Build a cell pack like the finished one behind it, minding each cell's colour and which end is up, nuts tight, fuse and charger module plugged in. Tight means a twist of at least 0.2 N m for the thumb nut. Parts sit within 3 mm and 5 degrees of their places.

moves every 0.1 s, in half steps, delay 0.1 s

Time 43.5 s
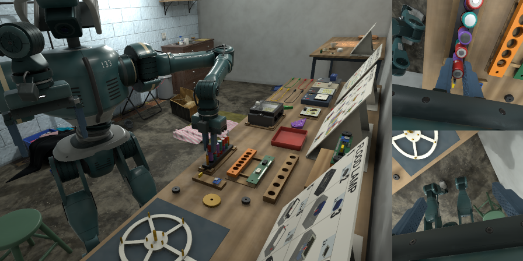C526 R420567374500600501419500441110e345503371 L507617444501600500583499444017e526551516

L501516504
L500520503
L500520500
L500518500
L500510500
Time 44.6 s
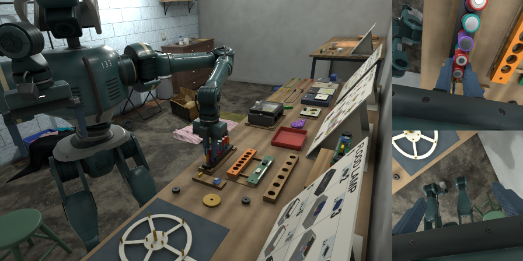C526 R420567374500600501419500441110e345503371 L507623445500600500583500444019e526553516

hold
hold
hold
L501490502500500500517
L500472500
L510452499
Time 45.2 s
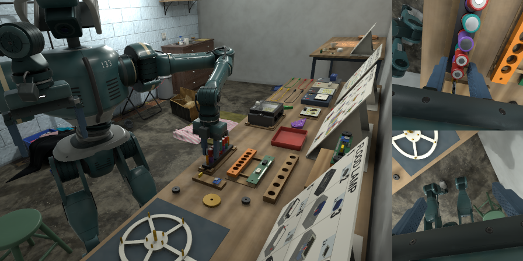C526 R420567374500600501419500441110e345503371 L507622445500600500583500444038e526553516

L529438496
L556450494
L586478492e497488503
L600506490
L596522491
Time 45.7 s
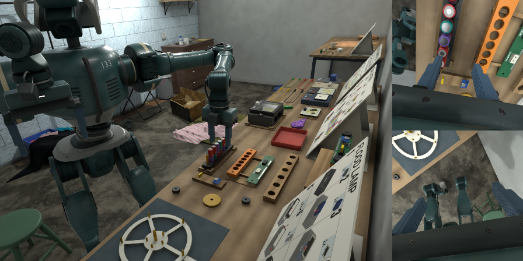C526 R420567374500600501419500441110e345504371 L518611444500600500583500444050e525549519

L571542493
L544558496
L520562499
L506554500
L500536500
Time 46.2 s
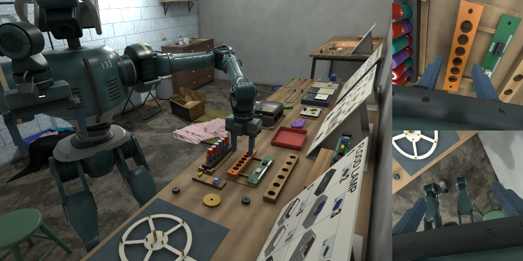C526 R420567374500600501419500441110e345504371 L535622442499600500583500444050e526552516

hold
hold
hold
L502514499499500498500
L502528499499500498460
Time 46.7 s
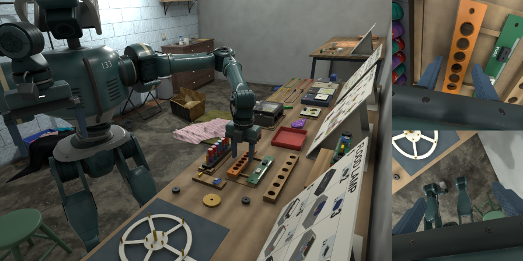C526 R420567374500600501419500441110e345504371 L535627442500600500583500444050e526553515

L500524500500500500460
L500508500500500500460
L500500500500500500464
hold
hold
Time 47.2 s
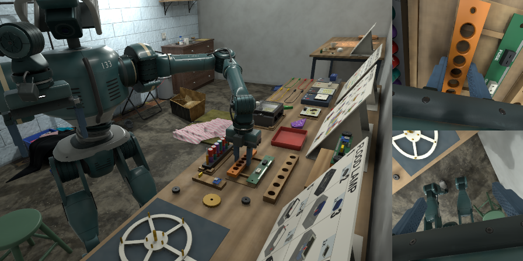C526 R420567374500600501419500441110e345504371 L535631442500600499583499444033e526554514

L500496500
L501484502
L501466502
L498444501
L497426503
L488420511
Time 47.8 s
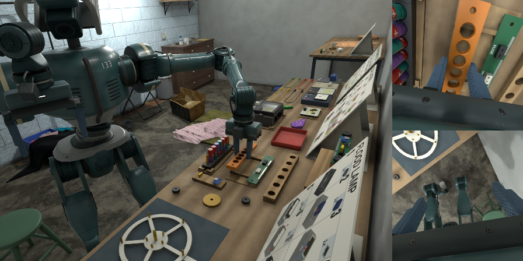C526 R420567374500600501419500441110e345504371 L535622442500600499583499444033e526553516

L472428519
L455454531
L448480538
L455494534
L469500522
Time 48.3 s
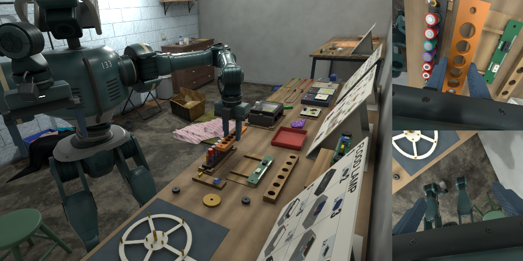C526 R420567374500600501419500441110e345504371 L525609449501600499583499444033e523551524

L484502512
hold
hold
hold
L488502505
L479502510
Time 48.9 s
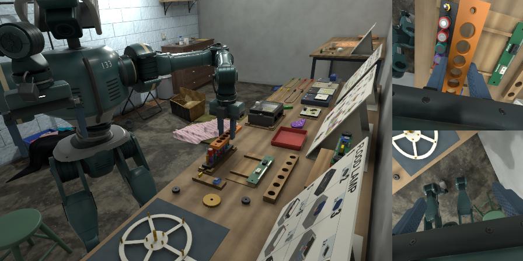C526 R420567374500600501419500441110e345504371 L522609452500600499583499444033e522551527

L473502515
L472502517
L476506515
L484510512
L491514505
